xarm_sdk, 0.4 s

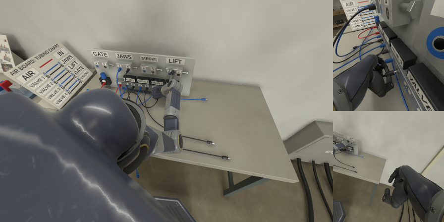R 381 -474 1271, 1 45 -90, 82 51 26, 10, tips 17 29 106, 18 64 108, 6 44 74, -10 40 66, -21 39 59. L 479 604 894, 37 31 -88, 63 -78 0, 2, tips 18 -34 106, 19 -58 108, 7 -45 63, -10 -43 56, -22 -42 51. Base. Head 50 50. Camera 82 58 1516, 41 49 -77, 77 -64 0
right.set_servo_cartesian([380.6, -474.4, 1270.9, 163.8, -21.2, 127.8])
right.set_gripper_position(85)
right.move_thumb(17.2, 29.3, 106.5)
right.move_index(17.7, 64.1, 108.1)
right.move_middle(6.4, 43.8, 73.8)
right.move_ring(-9.8, 40.1, 66.3)
right.move_little(-21.1, 39.0, 59.3)
left.set_servo_cartesian([478.7, 604.5, 893.5, -179.8, -28.8, 39.1])
left.set_gripper_position(18)
left.move_thumb(17.7, -34.2, 105.7)
left.move_index(19.1, -57.8, 107.7)
left.move_middle(6.7, -44.7, 62.7)
left.move_ring(-10.4, -42.7, 56.2)
left.move_little(-21.9, -41.8, 51.3)
base.move(0.0, 0.0, 0.0)
head.move(50.0, 49.9)

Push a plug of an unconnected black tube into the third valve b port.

right.set_servo_cartesian([380.8, -474.1, 1270.9, 163.8, -21.2, 127.9])
right.set_gripper_position(83)
right.move_thumb(17.2, 30.1, 105.9)
right.move_index(17.6, 64.0, 108.1)
right.move_middle(6.4, 44.1, 73.8)
right.move_ring(-9.8, 40.2, 66.4)
right.move_little(-21.5, 39.7, 58.6)
left.set_servo_cartesian([483.9, 605.7, 899.6, -179.8, -28.9, 39.1])
left.set_gripper_position(0)
left.move_thumb(20.2, -47.3, 98.7)
left.move_index(21.0, -43.8, 98.7)
left.move_middle(6.7, -44.8, 62.7)
left.move_ring(-10.6, -43.0, 56.0)
left.move_little(-21.3, -41.0, 51.2)
base.move(0.1, 0.1, 0.0)
head.move(49.8, 49.9)
